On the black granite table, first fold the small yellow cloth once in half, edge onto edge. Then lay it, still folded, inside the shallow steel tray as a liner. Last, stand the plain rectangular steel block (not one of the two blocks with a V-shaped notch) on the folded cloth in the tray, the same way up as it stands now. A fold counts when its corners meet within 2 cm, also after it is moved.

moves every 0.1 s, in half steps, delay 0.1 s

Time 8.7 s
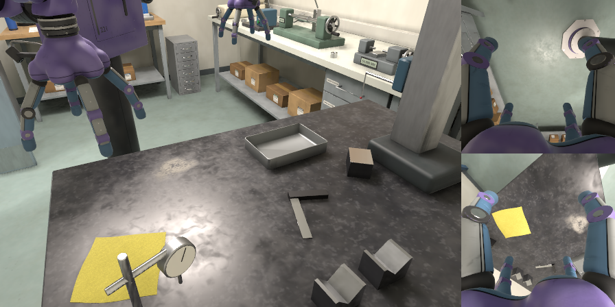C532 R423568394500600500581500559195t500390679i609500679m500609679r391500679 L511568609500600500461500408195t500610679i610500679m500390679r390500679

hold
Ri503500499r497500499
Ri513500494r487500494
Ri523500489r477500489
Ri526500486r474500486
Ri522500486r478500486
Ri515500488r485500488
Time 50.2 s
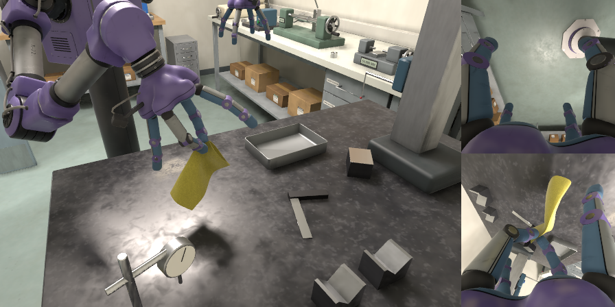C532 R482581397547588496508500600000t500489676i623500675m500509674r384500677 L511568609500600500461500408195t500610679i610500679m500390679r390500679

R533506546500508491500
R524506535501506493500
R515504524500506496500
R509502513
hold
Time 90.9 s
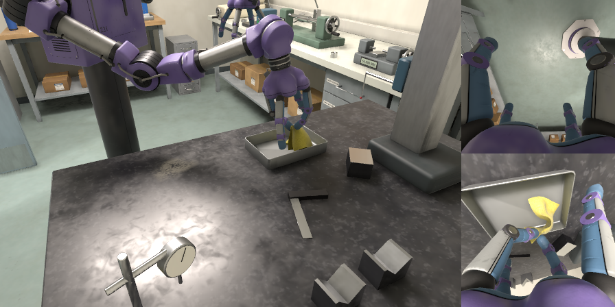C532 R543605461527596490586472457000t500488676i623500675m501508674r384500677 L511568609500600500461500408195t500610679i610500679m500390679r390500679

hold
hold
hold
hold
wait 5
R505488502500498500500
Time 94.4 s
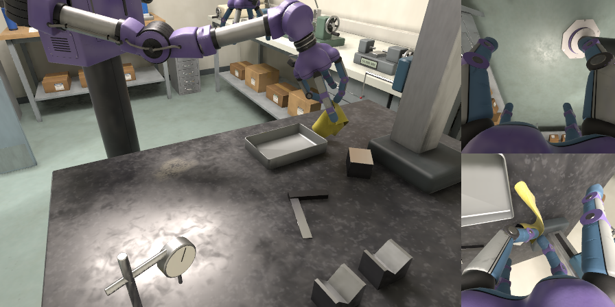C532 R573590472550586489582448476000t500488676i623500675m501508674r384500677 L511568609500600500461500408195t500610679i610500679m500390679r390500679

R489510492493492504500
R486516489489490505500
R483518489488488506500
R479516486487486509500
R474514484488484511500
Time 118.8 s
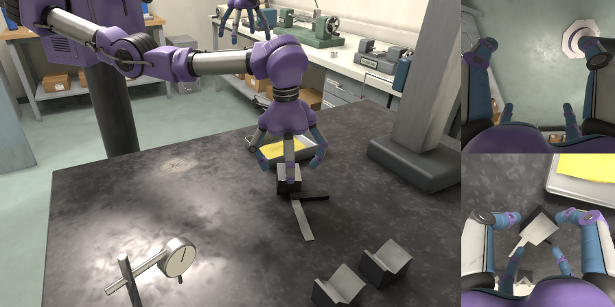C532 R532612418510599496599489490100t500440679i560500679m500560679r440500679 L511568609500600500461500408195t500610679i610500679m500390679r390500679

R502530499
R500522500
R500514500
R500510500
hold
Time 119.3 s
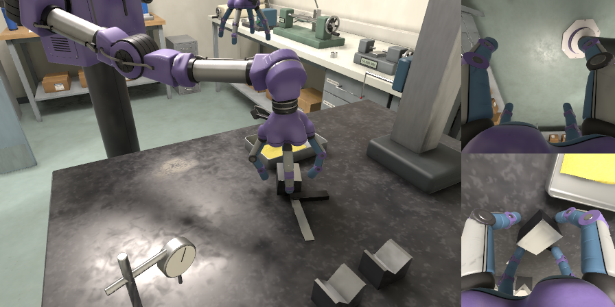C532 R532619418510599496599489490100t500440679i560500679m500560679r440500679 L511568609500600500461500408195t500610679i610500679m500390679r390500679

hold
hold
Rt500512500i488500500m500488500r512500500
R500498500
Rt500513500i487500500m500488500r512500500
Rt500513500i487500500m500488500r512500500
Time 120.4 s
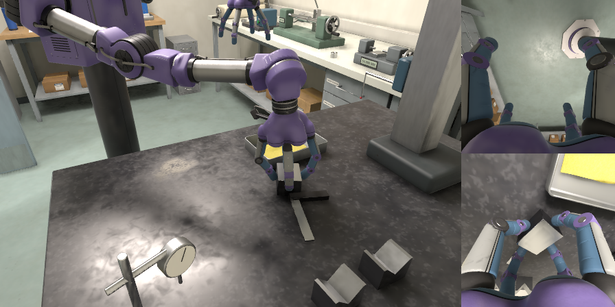C532 R532618418510599496599489490055t500464681i550500680m500539681r452500679 L511568609500600500460500408195t500610679i610500679m500390679r390500679

Rt500527484i457500480m500462477r544500479
Rt500530483i454500477m500458475r547500476
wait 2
R501492502r546500477
R499480503m500459475
R500462504
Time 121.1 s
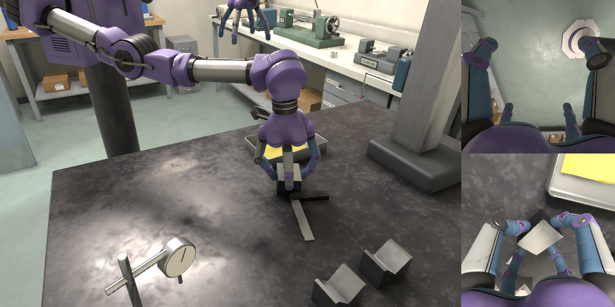C532 R532618418510599496599489490053t500465678i547500679m500538679r455500679 L511568609500600500461500408195t500610679i610500679m500390679r390500679

R501440506
R505418509501502497500
R503402519501508497500
R507424539500520500500
R511458557501530502500
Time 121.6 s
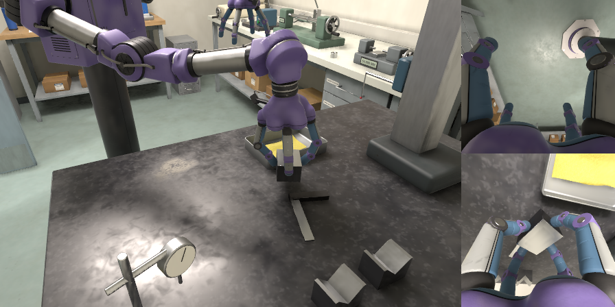C532 R532606421510599496599489487053t500465679i547500679m500538679r455500679 L511568609500600500461500408195t500610679i610500679m500390679r390500679

R512486568501534502500
R510486564501534502500
R509486565501534502500
R510486563500534500500
R508488563500534500500
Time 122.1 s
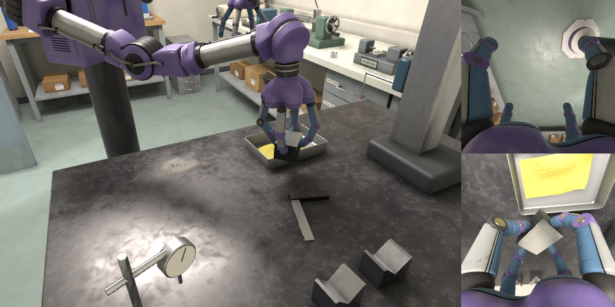C532 R534603437507600494590491458053t500465679i547500679m500538679r455500679 L511568609500600500460500408195t500610679i610500679m500390679r390500679

R505486563500534500500
R503486563500534500500
R502488562499534498500
R502488562499534498500
R502490557499534498500
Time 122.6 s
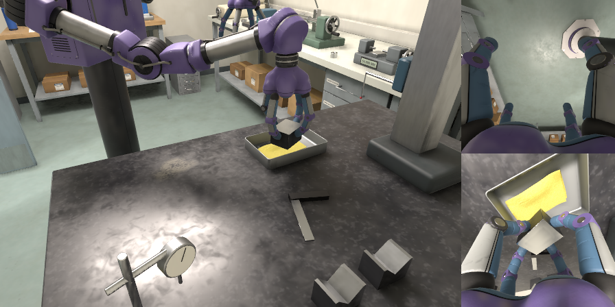C532 R536603454505599491572490432053t500465679i547500679m500538679r455500679 L511568609500600500461500408195t500610679i610500679m500390679r390500679

R500502549499528498500
R499518538500520500500
R499530521500512500500
R501532506
R500522500
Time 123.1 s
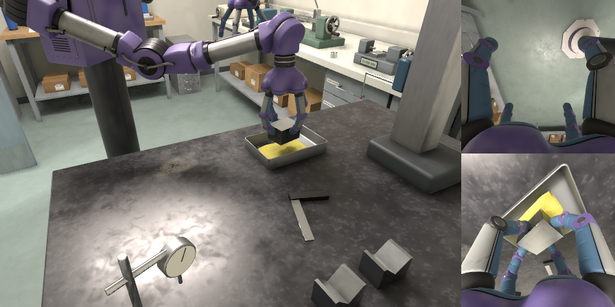C532 R536608465504599490555489417053t500465679i547500679m501538679r455500679 L511568609500600500461500408195t500610679i610500679m500390679r390500679

R500508500
R500496500
hold
hold
hold
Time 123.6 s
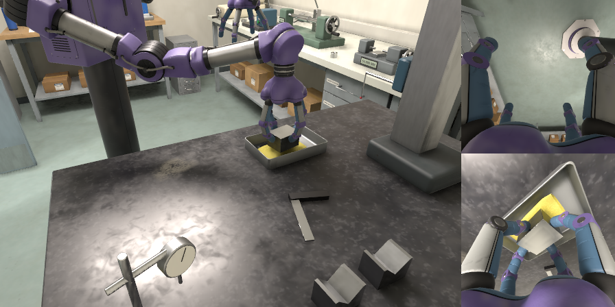C532 R536613465504599490555489417053t500465679i547500679m500538679r455500679 L511568609500600500461500408195t500610679i610500679m500390679r390500679

R499488503
hold
R501490502
R500494500
R500498500
R498500501
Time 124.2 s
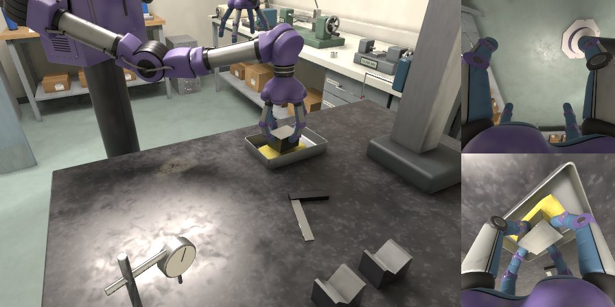C532 R536614465504599490555489417053t500465679i547500679m500538679r455500679 L511568609500600500461500408195t500610679i610500679m500390679r390500679

R499500503
R500500500
R500498500
R500498500
R499502503
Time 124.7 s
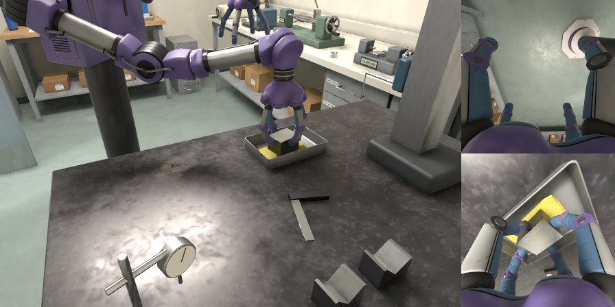C532 R536617465504599490555489417053t500465679i547500679m500538679r455500679 L511568609500600500461500408195t500610679i610500679m500390679r390500679

R499506503
R498512501
R500490500500500500500
hold
hold
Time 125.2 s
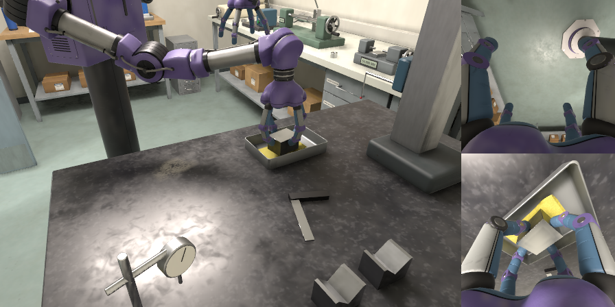C532 R536617465504599489555489417053t500465679i547500679m500538679r455500679 L511568609500600500461500408195t500610679i610500679m500390679r390500679

R498490501
hold
hold
Rt500525487i460500482m500465481r540500481
R500504500501500502500t500511495i482500494m500484493r518500494
Rt500499500i501500500m500501500r499500500
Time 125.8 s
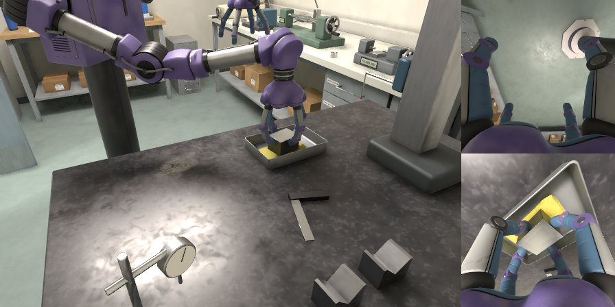C532 R536617465504599489555489417053t500465679i547500679m500538679r455500679 L511568609500600500461500408195t500610679i610500679m500390679r390500679

Rt500497500i503500500m500503500r498500500
Rt500496500i504500500m500504500r496500500
Rt500482500i513500500m500515500r487500500
R500502500t500484500i510500500m500515499r487499499
Ri504500500m500510500r494500500
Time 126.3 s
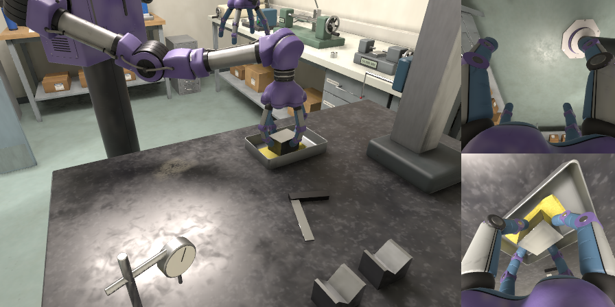C532 R536617465503599489555489417067t500457679i553500679m500544679r449500679 L511568609500600500460500408195t500610679i610500679m500390679r390500679

R501498497t500497500i495500500r503500500
R501496497
R501488497m500499500
R500476500
R500460500
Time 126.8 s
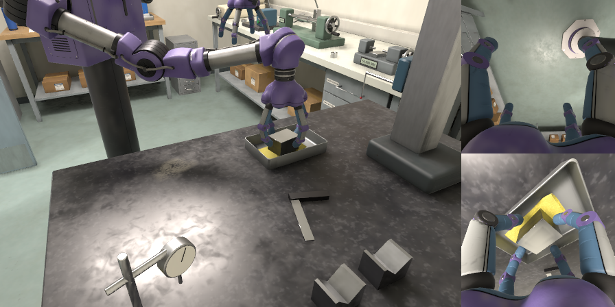C532 R536616465503599490555490417089t500446679i554500679m500555679r446500679 L511568609500600500461500408195t500610679i610500679m500390679r390500679

R499450498
R490444485502502499500
R480440470501502497500
R464448451500502496500
R454458441500502496500
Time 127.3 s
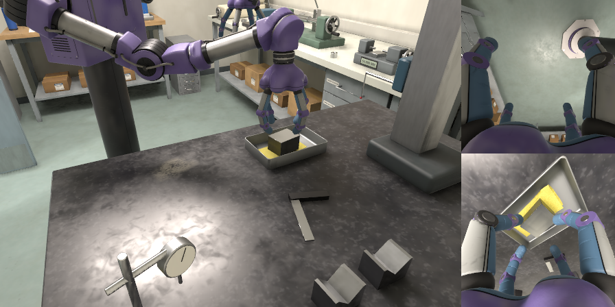C532 R534602461505599490554489416088t500446679i554500679m500554679r446500679 L511568609500600500461500408195t500610679i610500679m500390679r390500679

R447464435500502496500
R446466438498500496500
R449472445495500496500
R457476455495498496500
R467480465496498497500
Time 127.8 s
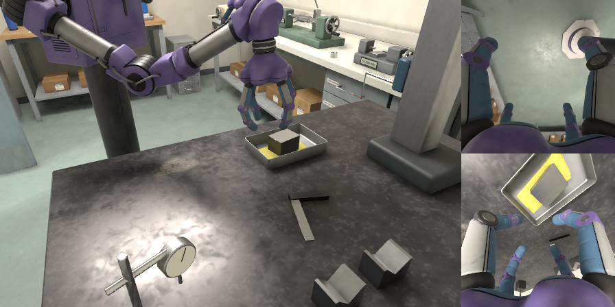C532 R521592446511599488553484416088t500446679i554500679m500554679r446500679 L511568609500600500461500408195t500610679i610500679m500390679r390500679

R473484473497500499500
R486492485497500499500
hold
hold
R500500500
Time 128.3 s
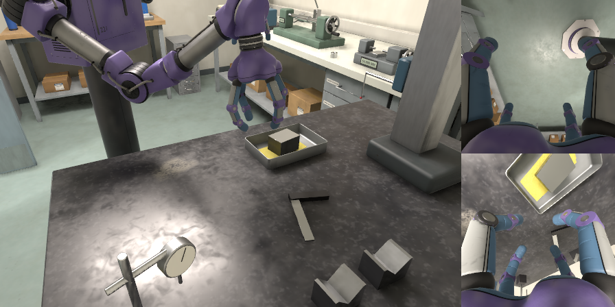C532 R515588440513598486553481417088t500446679i553500679m500554679r446500679 L511568609500600500461500408195t500610679i610500679m500390679r390500679

hold
hold
hold
hold
hold
